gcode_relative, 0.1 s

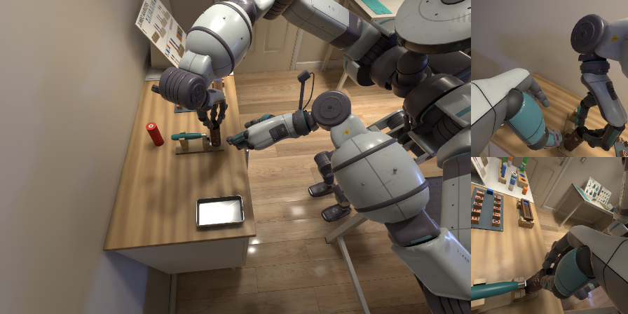R 787 -103 1014, 0 2 -100, -73 -68 -1, 13, tips 23 42 152, 34 75 153, 8 77 153. L 728 25 1077, 35 -68 -64, -89 -46 0, 36, tips 22 -20 154, 21 -97 155, 8 -55 93. Base. Camera 857 422 1556, -15 -55 -82, -96 29 -2

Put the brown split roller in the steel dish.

T1 G91 G1 X0.1 Y-0.6 Z-0.4 A-0.1 B0.0 C11.7 S0.4
T1 M100 (thumb) -0.5 -2.9 2.0
T1 M100 (index) 0.0 1.2 0.6
T1 M100 (middle) 0.2 1.5 1.0
T2 G91 G1 X0.0 Y0.0 Z0.0 A0.0 B0.0 C0.0 S36.0
